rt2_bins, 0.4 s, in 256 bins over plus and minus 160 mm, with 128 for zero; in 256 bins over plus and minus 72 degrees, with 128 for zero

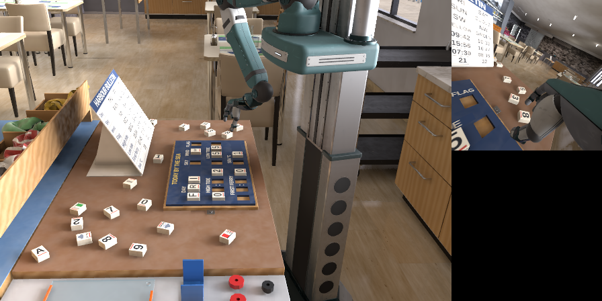R 186 -272 893, 26 -17 -95, 10 -97 21, 36, tips 15 12 124, 15 81 126, 6 43 74. Base. Camera 635 1239 1540, -25 -86 -44, -96 27 2

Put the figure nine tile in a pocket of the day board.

0 85 66 116 139 85 70 161 128 128 128 128 128 128 128 128 128 128 128 128
